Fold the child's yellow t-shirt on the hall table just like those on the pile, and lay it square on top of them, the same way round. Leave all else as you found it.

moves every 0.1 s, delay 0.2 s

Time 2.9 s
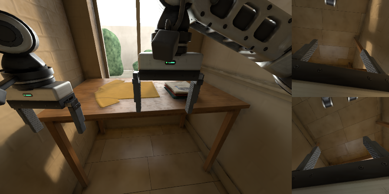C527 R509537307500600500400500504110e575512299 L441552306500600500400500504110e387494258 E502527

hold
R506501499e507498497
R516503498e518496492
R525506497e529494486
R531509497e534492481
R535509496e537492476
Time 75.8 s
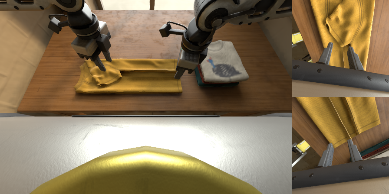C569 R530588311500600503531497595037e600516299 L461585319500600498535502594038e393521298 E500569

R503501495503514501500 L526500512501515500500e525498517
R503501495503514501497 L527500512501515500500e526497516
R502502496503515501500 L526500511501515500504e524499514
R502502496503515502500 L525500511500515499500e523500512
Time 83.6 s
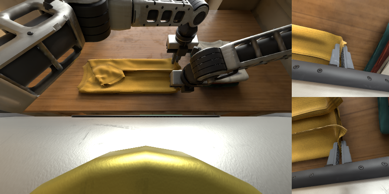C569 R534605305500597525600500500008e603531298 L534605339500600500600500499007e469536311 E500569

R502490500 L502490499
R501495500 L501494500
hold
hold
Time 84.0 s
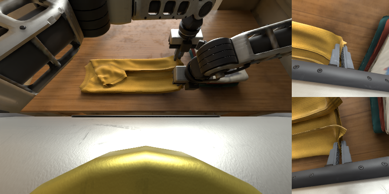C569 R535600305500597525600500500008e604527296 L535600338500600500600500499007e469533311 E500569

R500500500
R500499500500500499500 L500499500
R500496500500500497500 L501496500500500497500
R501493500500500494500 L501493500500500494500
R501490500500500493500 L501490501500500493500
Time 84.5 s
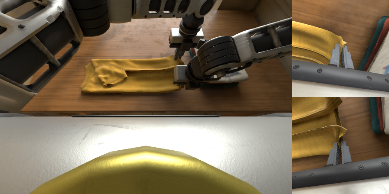C569 R535599305500597525600500500008e604527296 L535599338500600500600500499007e469533311 E500569

R501488500500500493500 L501488500500500493500
R502487500500500493500 L502487499500500493500
R502486500500500494500 L502486500500500494500
R502484500500500494500 L503483501500500494500
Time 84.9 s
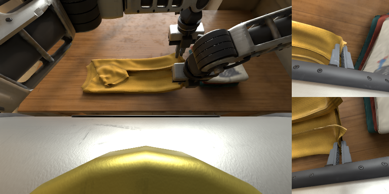C569 R535595305509596525600491500008e600524300 L536595338509600500600491499006e463532313 E500569

R502482500500500494500 L503481500500500495500
R502480500500500495500e495493502 L503480500500500495500e493489502
R503479501500500496500e498483499 L503479500499500496500
R505478500 L503476501
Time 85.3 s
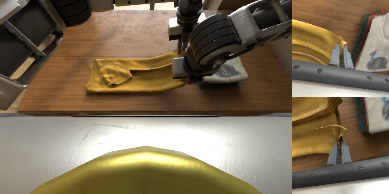C569 R536588305518595525598482500008e596519302 L537588338518598500598482499006e459530315 E500569

R505477500 L504475500500500499500
R506476500 L505475500
R507474500 L506474500
R506473500 L506473500
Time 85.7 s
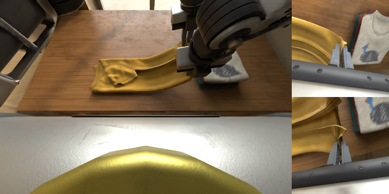C569 R538578305521595525598478500008e597512301 L538578338521598500598479499006e458524315 E500569

R506472500 L505473498500500501500
R504472499500500501500 L504473500
R503472499 L503473501500500501500
R501471500499501502500e506486488 L502472500500500502500
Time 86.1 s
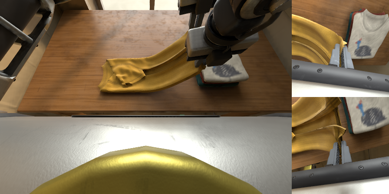C569 R540567305521595525598479500008e601507296 L540566338521598500598479499006e461519314 E500569

R500470501499501503500 L500470500500500503500
R500471500500500503500 L500471499500500503500e511479492
R499473500500500503500 L501473500500500503500e513481491
R499480501500500504500 L500480500500500504500
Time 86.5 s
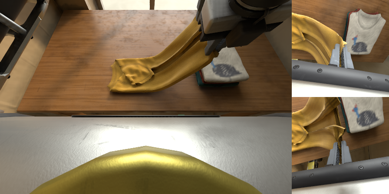C569 R541554305518595524598482500008e604501290 L541554338518598500598482499006e466512311 E500569

R498488501500500504500 L497488500500500504500
R490494501500500503500 L489494501500500504500
R481497501500500503500 L481498500500500504500
R476499500500500503500 L476499500500500503500
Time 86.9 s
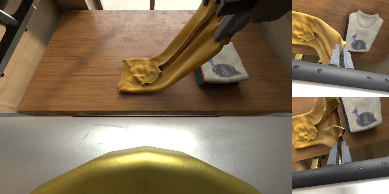C569 R541545305512596525599487500008e605499287 L541545338513599500599487499006e470507308 E500569

R477501500500500503500 L476500500500500503500
R480503500500500503500 L479502500
R482505500 L482505500500500502500
R484507500500500501500 L483507500
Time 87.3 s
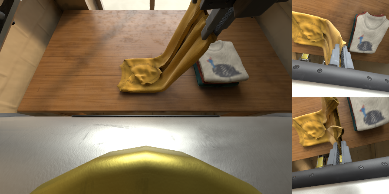C569 R532545305508597525600491500008e599497292 L532545338508600500600492499006e463506310 E500569

R485508500500500502500 L485508500500500502500
R487508499 L487508500e486500502
R490508499 L489508499
R494505499
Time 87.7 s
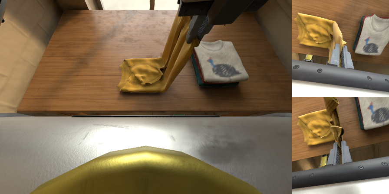C569 R525547305506597524600494500008e594496296 L525547338506600500600494499006e456507312 E500569

L498502500
hold
L500500500
hold
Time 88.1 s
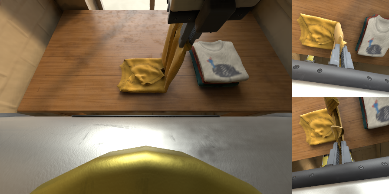C569 R522549305505597524600495500007e591496298 L522549338506600500600494499006e452507313 E500569

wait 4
R505503500 L506502500
R510507500 L512505500
R513510500 L515509500
R512511500 L513512500
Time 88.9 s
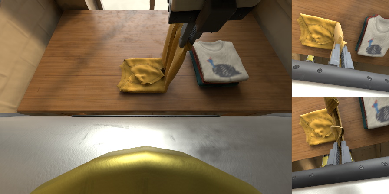C569 R523550305505597525600495500007e592497298 L523550338506600500600494499006e453507313 E500569

R508513501e509506497 L508514500
R504516501e504505499 L504516501
R501517500 L501517501
R499517499 L498518500
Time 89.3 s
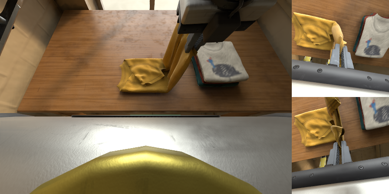C569 R527555305505597524600495500007e596500296 L528554338505600500600495499006e458510313 E500569

R492514499500500499500 L492514500
R484511500500500498500 L485511501500500498500
R477508500500500497500 L478509502500500497500
R474508500500500497500 L474508501500500497500e468504504
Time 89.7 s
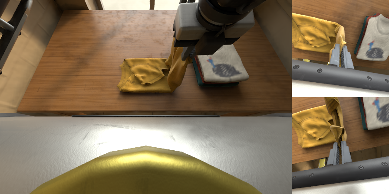C569 R526561305506597524600494500007e595502298 L527561338505600500600495499006e456514314 E500569

R476508500500500497500 L475508500500500497500e468503502
R479509501500500497500 L478510500500500496500e470506501
R480511501500500496500 L479512500499500496500e472508500
R480512501500500496500 L479512501499500496500e473509499
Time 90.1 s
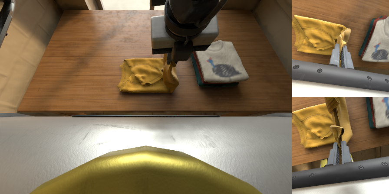C569 R517565305510596524599489500008e581501306 L517565339510600501600490499006e443516316 E500569

R481512500500500496500 L480512501500500496500
R482513500500500496500 L482512501500500495500
R483514500500500496500 L483513500500500495500
R483514500500500496500 L483514500500500496500
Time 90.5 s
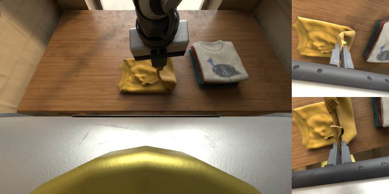C569 R508570306516596524599483500008e567502310 L508570339516599500599484499006e431520315 E500569

R483513500500500496500 L483514500500500496500
R484513500501499496500 L484513501500500496500
R485513500500499496500 L485513500500500496500
R486513500500500496500 L486513500500500496500
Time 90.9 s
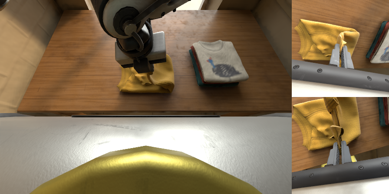C569 R501576306522594524597477499007e555505313 L501576339523597500597477499006e421525313 E500569

R487513500500500496500 L487513500500500496500
R487512500500500496500 L488512501500500496500
R489512500500500497500 L490511501500500496500
R490511500500500498500 L491510501500500497500
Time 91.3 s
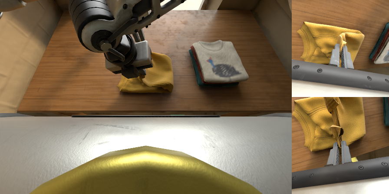C569 R495582306528593525596471500007e544508313 L495582339529596500596471499006e413530310 E500569

R491510500500500498500 L491509501500500498500
R492508500500500498500 L493508500500500498500
L495505500
R499501500
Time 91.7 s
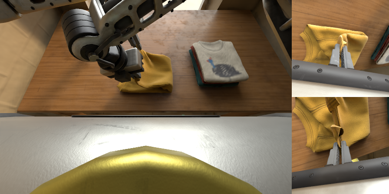C569 R490587306532591524594467500007e537512312 L491586340533594500594467499006e408533308 E500569

hold
hold
L500500500
hold
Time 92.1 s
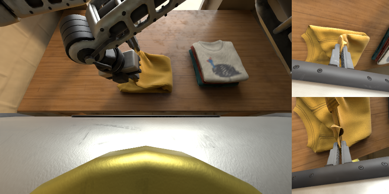C569 R489588306533591524594466500007e536512312 L489587340534594500594466499006e406534307 E500569

R498502500500500499500 L499502500500500499500
R495506500500500498500 L495505500500500498500
R492509500500500497500 L491508500500500497500
R491511501500500497500 L490510500500500497500
R490512500500500497500 L489513499500500497500
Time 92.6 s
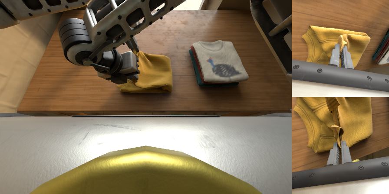C569 R488589306535591524593464500007e534513312 L488589340536593500593464499006e405535306 E500569

R489513500500500497500 L490514499500500496500e488506491
R489514500500500496500 L490515499500500496500e489506491
R490515500500500496500 L490514500500500496500
R491516500500500496500 L491515500500500496500
